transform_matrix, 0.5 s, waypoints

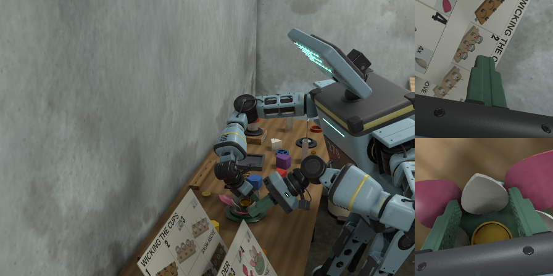R 368 -196 59, -58 -20 -79, -33 95 0, 57. L 531 333 341, 82 -8 -57, 57 -4 82, 0. Base. Camera 889 1475 1096, -18 -90 -40, -98 21 -2
right matrix: -0.743 -0.326 -0.585 0.368 -0.257 0.945 -0.200 -0.196 0.618 0.001 -0.786 0.059; gripper: 0.057
left matrix: 0.086 0.565 0.821 0.531 0.996 -0.043 -0.075 0.333 -0.007 0.824 -0.567 0.341; gripper: 0.000
base: 0.000 0.000 0.000

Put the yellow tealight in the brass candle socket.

right matrix: -0.779 -0.283 -0.559 0.380 -0.218 0.959 -0.182 -0.198 0.588 -0.020 -0.809 0.094
left matrix: 0.086 0.565 0.820 0.531 0.996 -0.043 -0.075 0.333 -0.007 0.824 -0.567 0.341
